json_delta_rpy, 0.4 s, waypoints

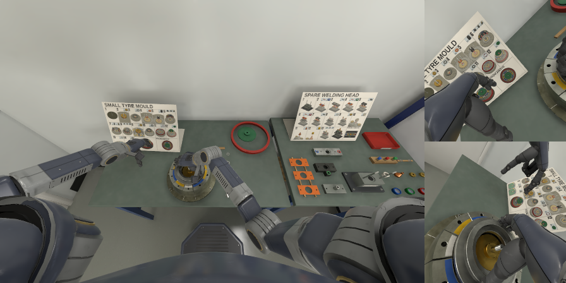R 416 124 115, 2 2 -100, 34 94 2, 96, tips 16 -22 118, 21 114 120, 4 114 121, -12 110 120, -28 104 102. L 471 339 172, 0 0 -100, -98 17 0, 96, tips 15 8 124, 24 -102 125, 6 -102 126, -10 -40 66, -21 -39 60. Base. Head 0 56. Camera 106 3 830, 56 0 -83, 0 -100 0

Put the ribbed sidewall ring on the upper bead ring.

{"right": {"position": {"x": 2.2, "y": -0.5, "z": 0.0}, "rotation": {"roll": -0.6, "pitch": -1.2, "yaw": 0.0}, "thumb": {"thumb_x": -5.0, "thumb_y": 15.0, "thumb_z": 4.0}, "index": {"index_x": -1.1, "index_y": -16.1, "index_z": 5.1}, "middle": {"middle_x": 0.1, "middle_y": -8.9, "middle_z": 1.3}, "ring": {"ring_x": 1.0, "ring_y": -7.0, "ring_z": 2.0}, "little": {"little_x": 0.0, "little_y": -0.1, "little_z": 0.1}}, "left": {"position": {"x": -0.3, "y": 0.4, "z": 0.0}, "thumb": {"thumb_x": 0.0, "thumb_y": 0.1, "thumb_z": 0.0}, "index": {"index_x": -0.4, "index_y": -0.5, "index_z": -0.5}, "middle": {"middle_x": 0.0, "middle_y": 0.2, "middle_z": 0.0}, "ring": {"ring_x": 0.0, "ring_y": 0.1, "ring_z": -0.5}, "little": {"little_x": -0.7, "little_y": 0.0, "little_z": -0.5}}, "base": {"forward": 0.0, "left": 0.1, "turn_left": 0.0}}
